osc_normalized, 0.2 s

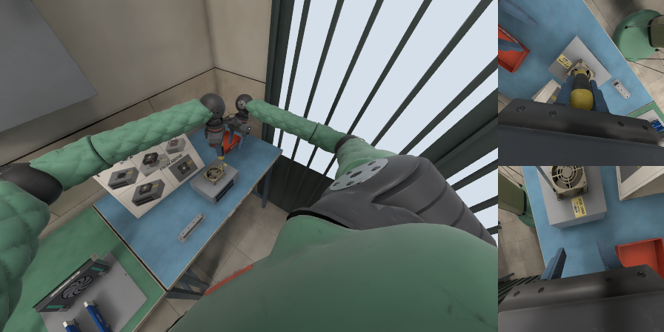R 684 -402 163, -12 41 -91, 96 28 0, 60. L 604 -273 255, 0 0 -100, -75 66 0, 29. Base. Head -38 50. Camera 125 -55 770, 50 -39 -77, -62 -79 0

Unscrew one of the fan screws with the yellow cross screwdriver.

[0.000, 0.000, 0.000, 0.000, 0.000, 0.000, -0.09, 0.001, -0.003, -0.006, -0.002, -0.004, 0.448, 1.00, 0.000, 0.000, 0.000, 0.000, 0.000]
